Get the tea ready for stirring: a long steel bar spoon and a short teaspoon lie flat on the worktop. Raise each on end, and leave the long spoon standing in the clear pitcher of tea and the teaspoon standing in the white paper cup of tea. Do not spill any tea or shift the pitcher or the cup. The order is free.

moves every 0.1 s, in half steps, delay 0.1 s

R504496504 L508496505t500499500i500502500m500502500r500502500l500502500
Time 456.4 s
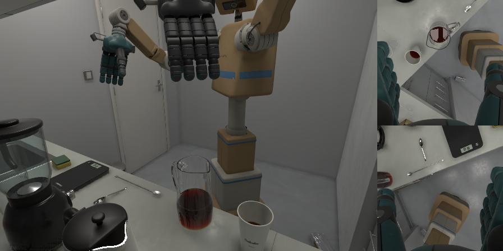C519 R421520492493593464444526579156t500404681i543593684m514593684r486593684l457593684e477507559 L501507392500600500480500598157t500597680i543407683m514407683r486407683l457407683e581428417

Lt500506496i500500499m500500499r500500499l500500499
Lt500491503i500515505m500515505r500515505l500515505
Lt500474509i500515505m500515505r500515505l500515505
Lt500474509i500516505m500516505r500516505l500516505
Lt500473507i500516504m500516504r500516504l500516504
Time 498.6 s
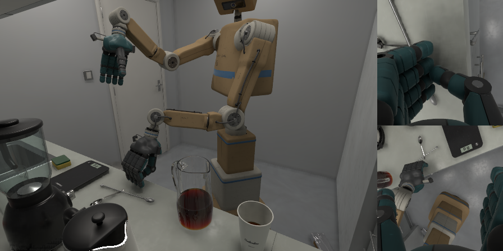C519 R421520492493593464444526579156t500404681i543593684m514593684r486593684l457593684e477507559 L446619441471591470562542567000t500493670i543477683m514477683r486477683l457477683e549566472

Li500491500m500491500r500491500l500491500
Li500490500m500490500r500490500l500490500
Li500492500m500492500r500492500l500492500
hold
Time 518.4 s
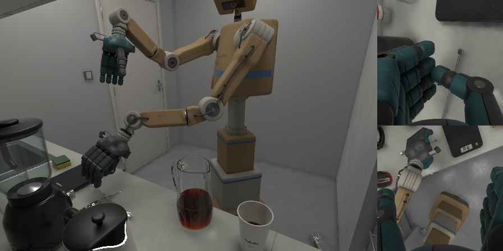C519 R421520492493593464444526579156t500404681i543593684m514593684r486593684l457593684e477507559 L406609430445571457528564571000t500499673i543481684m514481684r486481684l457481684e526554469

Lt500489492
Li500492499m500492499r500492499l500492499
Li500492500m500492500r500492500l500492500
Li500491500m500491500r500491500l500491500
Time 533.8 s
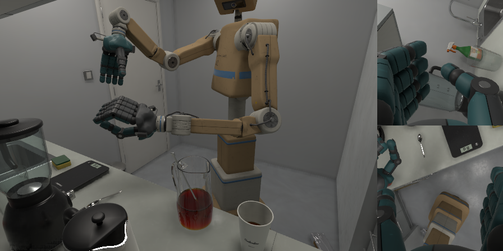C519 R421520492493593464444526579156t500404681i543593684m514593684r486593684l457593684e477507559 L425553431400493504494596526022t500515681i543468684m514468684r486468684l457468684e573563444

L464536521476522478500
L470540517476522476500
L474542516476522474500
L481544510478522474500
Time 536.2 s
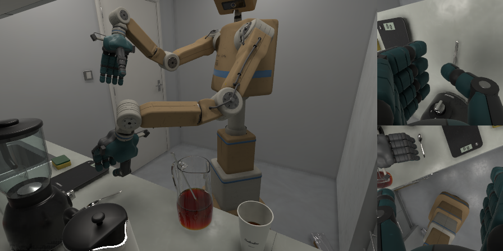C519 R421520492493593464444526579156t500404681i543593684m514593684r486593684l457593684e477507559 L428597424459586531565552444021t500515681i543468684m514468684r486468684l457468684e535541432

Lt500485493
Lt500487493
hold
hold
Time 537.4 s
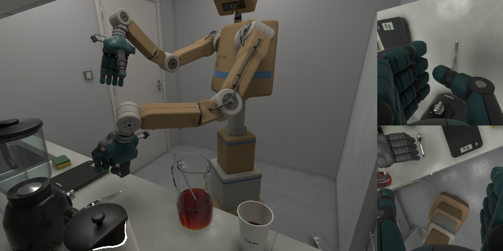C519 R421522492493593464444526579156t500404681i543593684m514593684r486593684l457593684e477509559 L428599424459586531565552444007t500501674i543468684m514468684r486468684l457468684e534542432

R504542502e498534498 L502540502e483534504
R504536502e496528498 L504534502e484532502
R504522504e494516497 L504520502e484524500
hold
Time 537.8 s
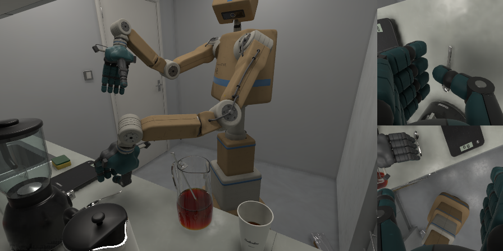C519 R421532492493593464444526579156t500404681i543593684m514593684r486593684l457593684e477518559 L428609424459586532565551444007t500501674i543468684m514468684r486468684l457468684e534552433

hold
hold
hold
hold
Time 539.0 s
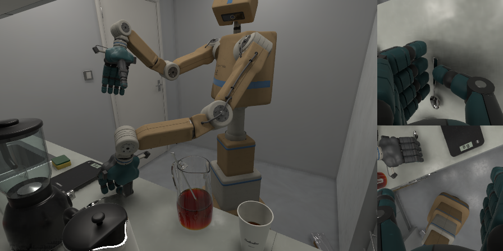C519 R421532492493593464444526579156t500404681i543593684m514593684r486593684l457593684e477520559 L429622425468590528567543439007t500501674i543468684m514468684r486468684l457468684e528553437

hold
L502494504
hold
L504498504
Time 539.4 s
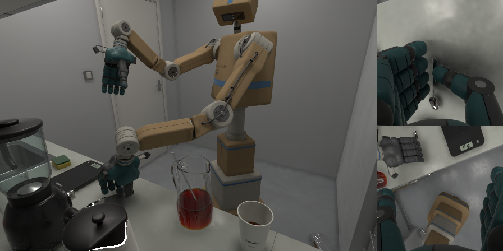C519 R421532492493593464444526579156t500404681i543593684m514593684r486593684l457593684e477520559 L429622425468590528567543439007t500501674i543468684m514468684r486468684l457468684e528553437

L504504504
L504506502
L504504502
L504504502
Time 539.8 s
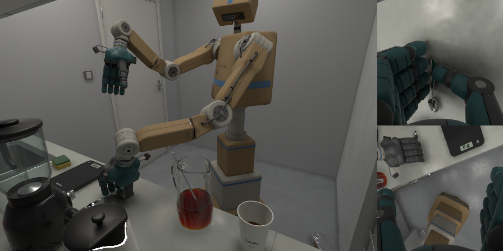C519 R421532492493593464444526579156t500404681i543593684m514593684r486593684l457593684e477520559 L429624425468590528567543439007t500501674i543468684m514468684r486468684l457468684e527553438

L504506504
L504492504
hold
hold
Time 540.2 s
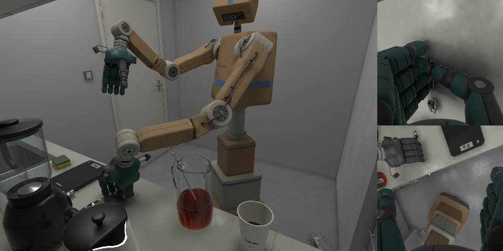C519 R421532492493593464444526579156t500404681i543593684m514593684r486593684l457593684e477520559 L429624425468590528567543439006t500499673i543468684m514468684r486468684l457468684e527553438

hold
hold
hold
L499494506
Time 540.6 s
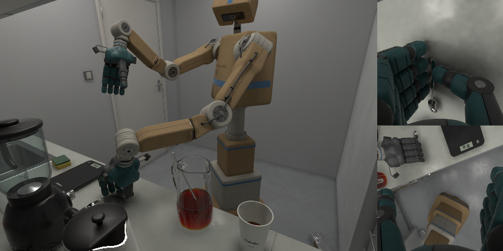C519 R421532492493593464444526579156t500404681i543593684m514593684r486593684l457593684e477520559 L429624425468590528567543439006t500500673i543468684m514468684r486468684l457468684e527553438

L495494512
L493494513
L495496512
R504496504 L497498508
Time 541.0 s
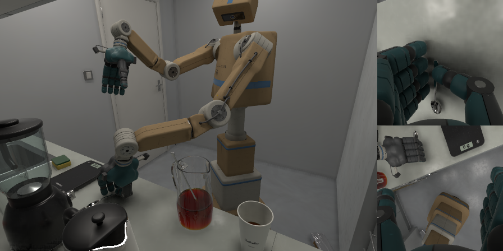C519 R421532492493593464444526579156t500404681i543593684m514593684r486593684l457593684e477520559 L427624426468590528567543439006t500500673i543468684m514468684r486468684l457468684e526552439

L501498506
L506498505
L506498505t500501501
hold
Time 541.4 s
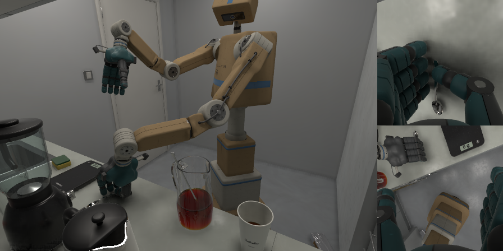C519 R421532492493593464444526579156t500404681i543593684m514593684r486593684l457593684e477520559 L426624427468590528567543439006t500499673i543468684m514468684r486468684l457468684e525552439

Lt500503502
Li500509500m500509500r500509500l500509500
Lt500504503i500507501m500507501r500507501l500507501
Lt500505503i500508500m500508500r500508500l500508500
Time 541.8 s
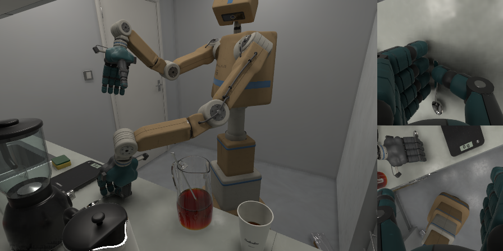C519 R421532492493593464444526579156t500404681i543593684m514593684r486593684l457593684e477520559 L426624427468590528567543439002t500500673i543472684m514472684r486472684l457472684e525552439

Li500509499m500509499r500509499l500509499
L506500505500500498500i500507499m500507499r500507499l500507499
Lt500505503
L506500505t500505502i500503500m500503500r500503500l500503500
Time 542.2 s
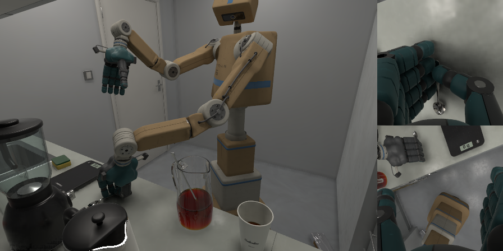C519 R421532492493593464444526579156t500404681i543593684m514593684r486593684l457593684e477519559 L426624427468590528567543439000t500500674i543481683m514481683r486481683l457481683e525552439

Li500504500m500504500r500504500l500504500
Li500504500m500504500r500504500l500504500
Lt500503501i500504500m500504500r500504500l500504500
Lt500502501i500502500r500502500l500502500
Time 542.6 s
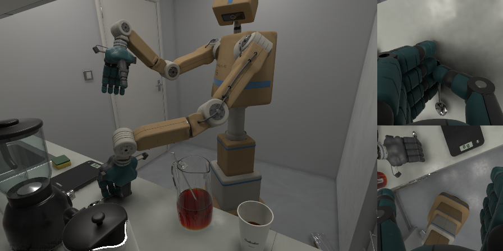C519 R421532492493593464444526579156t500404681i543593684m514593684r486593684l457593684e477519559 L426624427468590529567543439000t500502674i543484684m514484684r486484684l457484684e525552439

Lt500500501i500501499m500501499r500501499l500501499
Lt500498499i500499498m500499498r500499498l500499498
Lt500488493i500510496m500510496r500510496l500510496
Lt500481486i500514494m500514494r500514494l500514494
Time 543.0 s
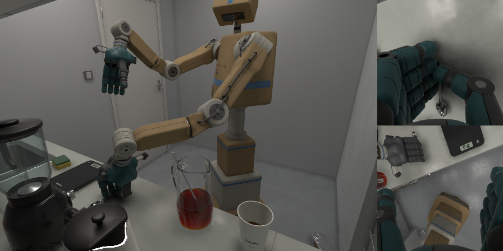C519 R421532492493593464444526579156t500404681i543593684m514593684r486593684l457593684e477519559 L426624427468591528567543439000t500500673i543484683m514484683r486484683l457484683e525552439

hold
Lt500482487i500513494m500513494r500513494l500513494
hold
Li500512496m500512496r500512496l500512496
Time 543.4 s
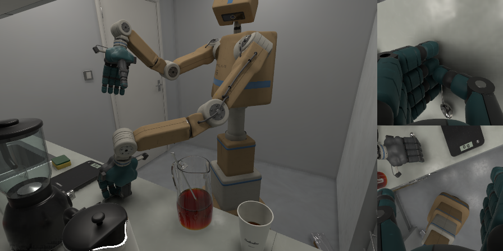C519 R421532492493593464444526579156t500404681i543593684m514593684r486593684l457593684e477519559 L426624427468590528567543439000t500500673i543488682m514488682r486488682l457488681e525552439

Li500511497m500511497r500511497l500511497
hold
hold
hold
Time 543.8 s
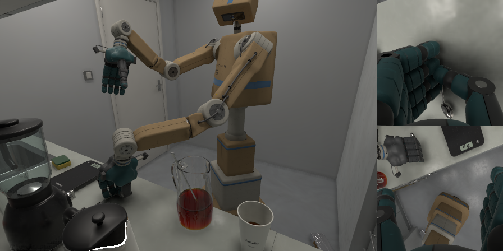C519 R421532492493593464444526579156t500404681i543593684m514593684r486593684l457593684e477519559 L426624427468590529567543439000t500501673i543489682m514489682r486489682l457489682e525552439

L508492503
L508482503
L504470502i500507498m500507498r500507498l500506498
L504456498502500500500i500510496m500510496r500510496l500510496
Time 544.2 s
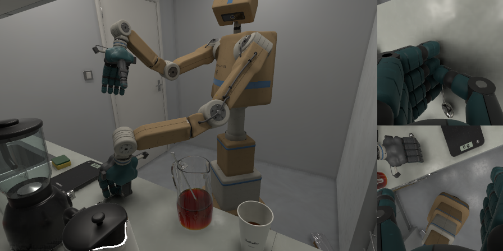C519 R421532492493593464444526579156t500404681i543593684m514593684r486593684l457593684e477519559 L427622427469591528567542439000t500502673i543489682m514489682r486489682l457489682e525552439

L513432487510498501500i500513494m500513494r500513494l500513494
L521410474520494502500i500514494m500514494r500514494l500514494
L521400468526494503500i500514494m500514494r500514494l500514494
L519400468530494503500i500508497m500508497r500508497l500508497
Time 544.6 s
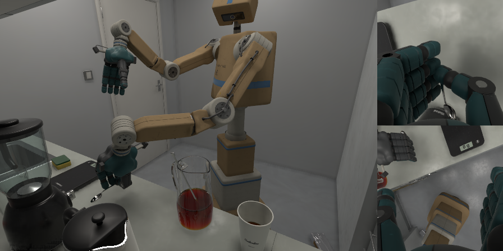C519 R421532492493593464444526579156t500404681i543593684m514593684r486593684l457593684e477520559 L429608423467587536569548445000t500502673i543490682m514490682r486490682l457490682e529549433

L517404471530492505500i500504498m500504498r500505498l500504498
L512438483520494504500i500504498m500504498r500504498l500504498
L506472497i500504498m500504498r500504498l500504498
hold
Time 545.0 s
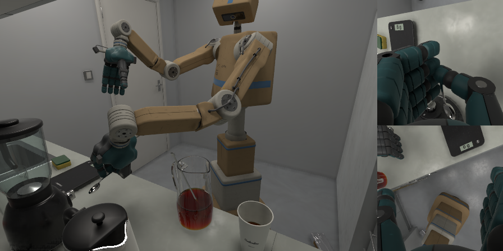C519 R421532492493593464444526579156t500404681i543593684m514593684r486593684l457593684e477520559 L432592417464580549569558457000t500501673i543489682m514489682r486489682l457489682e531542424

Li500508497m500508497r500508497l500508497
Li500508497l500508497
L506494505i500506498m500506498r500506498l500506498
L508484501504500502500
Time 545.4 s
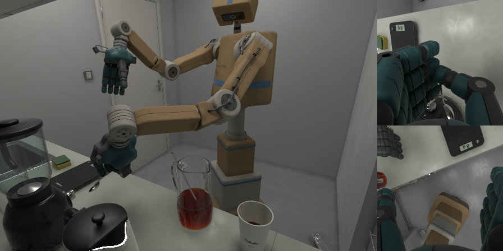C519 R421532492493593464444526579156t500404681i543593684m514593684r486593684l457593684e477520559 L431592418464579549569558457000t500500673i543488683m514488683r486488683l457488683e531541424

R504496504 L511472495508498503500l500505498
L513456485514496503500i500509496m500509496r500509496l500509496
L518444480520494506500i500514494m500514494r500514494l500514494
L525432474525492508500
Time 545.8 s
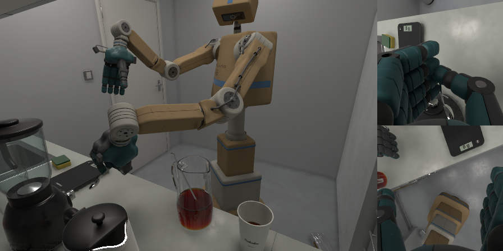C519 R421532492493593464444526579156t500404681i543593684m514593684r486593684l457593684e477520559 L433586415461575554569562463000t500500673i543488683m514488683r486488683l457488682e532539421

L529422471531492511500i500512495m500512495r500512495l500512495
L533420469535490511500i500507497m500507497r500507497l500507497
L535422469535490509500i500505498m500505498r500505498l500505498
L537428469535490509500i500504498m500504498r500504498l500504498
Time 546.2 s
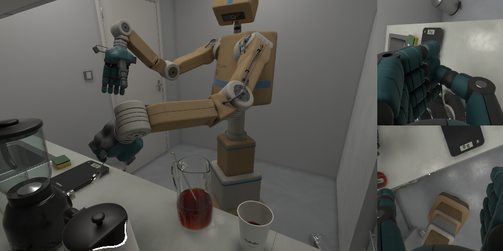C519 R421532492493593464444526579156t500404681i543593684m514593684r486593684l457593684e477520559 L439570408453557567566573484000t500501673i543489682m514489682r486489682l457489682e538534414

L539428470535490511500
L545430466535490511500
L552428463535490509500i500511496m500511496r500511496l500510496
L560430460533490509500i500513495m500513495r500513495l500513495
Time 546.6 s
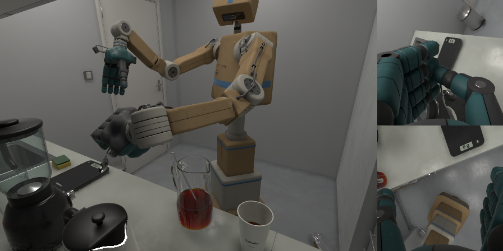C519 R421532492493593464444526579156t500404681i543593684m514593684r486593684l457593684e477520560 L447555400445535576561579508000t500500672i543488683m514488683r486488683l457488682e544529409

L566432458533490509500i500514494m500514494r500514494l500514494
L573436457531492507500i500514494m500514494r500514494l500514494
L578444457530492505500
L586456460530492503500i500514494m500514494r500514494l500514494
